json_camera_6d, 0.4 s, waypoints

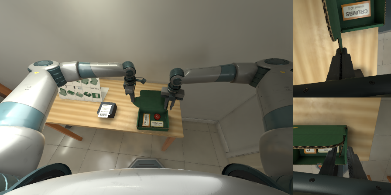R 149 70 681, -1 67 75, 98 17 -14, 26. L -100 19 726, -1 67 75, -8 74 -66, 2. Base. Head 0 52. Camera 1570, 0 -61 -79
{"right": {"position": [0.149, 0.070, 0.681], "rotation": [0.217, -0.727, 0.652, 0.976, 0.167, -0.139], "gripper": 0.026}, "left": {"position": [-0.100, 0.019, 0.726], "rotation": [0.997, 0.063, -0.047, -0.078, 0.744, -0.664], "gripper": 0.002}, "base": [0.000, 0.000, 0.000], "head": [0.001, 0.907]}

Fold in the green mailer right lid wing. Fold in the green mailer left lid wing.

{"right": {"position": [0.151, 0.070, 0.681], "rotation": [0.180, -0.732, 0.657, 0.984, 0.137, -0.116], "gripper": 0.026}, "left": {"position": [-0.100, 0.019, 0.726], "rotation": [0.997, 0.064, -0.047, -0.079, 0.744, -0.664], "gripper": 0.003}, "base": [0.000, 0.000, 0.000], "head": [-0.001, 0.907]}
